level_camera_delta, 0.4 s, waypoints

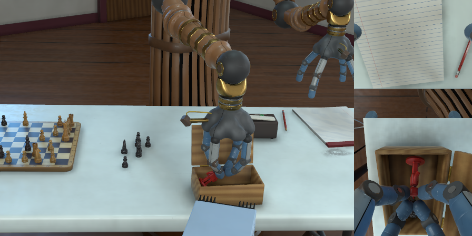R 154 734 1350, 0 100 0, 59 0 81, 11, tips 0 -19 178, 20 2 178, 0 12 173, -12 0 174. L 542 683 1882, 0 100 0, -65 0 -76, 195, tips 0 110 179, 110 0 179, 0 -110 179, -110 0 179. Camera 811, 2 40 92, 100 -4 0

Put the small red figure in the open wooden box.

R504524501499500500489t500506497i492494496m499499499r501501499 L500500500500500500500
